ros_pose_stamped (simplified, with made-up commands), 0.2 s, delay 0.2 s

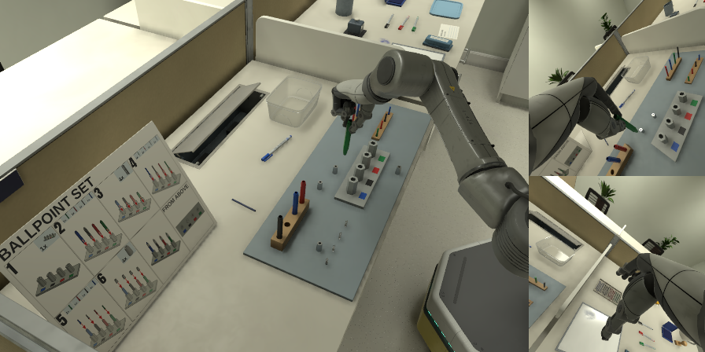R 605 -318 417, 0 0 -100, 100 0 0, 104, tips 9 -10 133, 25 112 135, 7 113 135, -11 113 131. L 598 310 249, 6 -3 -100, -86 50 -7, 0, tips 17 -39 134, 17 -61 136, 7 -49 67, -11 -46 60. Base. Camera 394 1125 865, 33 -65 -69, -89 -46 1
right_pose: {position: {x: 0.6045, y: -0.3182, z: 0.4174}, orientation: {x: -0.707, y: -0.707, z: 0.001, w: 0.001}}
right_gripper: {position: 0.1037}
right_thumb: {thumb_x: 0.0088, thumb_y: -0.0099, thumb_z: 0.1331}
right_index: {index_x: 0.0249, index_y: 0.1122, index_z: 0.1349}
right_middle: {middle_x: 0.0065, middle_y: 0.1127, middle_z: 0.1353}
right_ring: {ring_x: -0.0114, ring_y: 0.1131, ring_z: 0.1314}
left_pose: {position: {x: 0.5976, y: 0.3096, z: 0.2493}, orientation: {x: -0.500, y: 0.865, z: -0.028, w: 0.019}}
left_gripper: {position: 0.0000}
left_thumb: {thumb_x: 0.0166, thumb_y: -0.0386, thumb_z: 0.1340}
left_index: {index_x: 0.0172, index_y: -0.0610, index_z: 0.1357}
left_middle: {middle_x: 0.0073, middle_y: -0.0486, middle_z: 0.0675}
left_ring: {ring_x: -0.0107, ring_y: -0.0464, ring_z: 0.0600}
base: {forward: 0.0000, left: 0.0000, turn_left: 0.000}

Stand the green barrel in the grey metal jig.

right_pose: {position: {x: 0.6045, y: -0.3183, z: 0.4174}, orientation: {x: -0.707, y: -0.707, z: 0.001, w: 0.001}}
left_pose: {position: {x: 0.5743, y: 0.1958, z: 0.2236}, orientation: {x: -0.498, y: 0.866, z: -0.031, w: 0.016}}
left_thumb: {thumb_x: 0.0185, thumb_y: -0.0564, thumb_z: 0.1273}
left_index: {index_x: 0.0204, index_y: -0.0429, index_z: 0.1286}
left_middle: {middle_x: 0.0072, middle_y: -0.0486, middle_z: 0.0677}
left_ring: {ring_x: -0.0107, ring_y: -0.0456, ring_z: 0.0606}
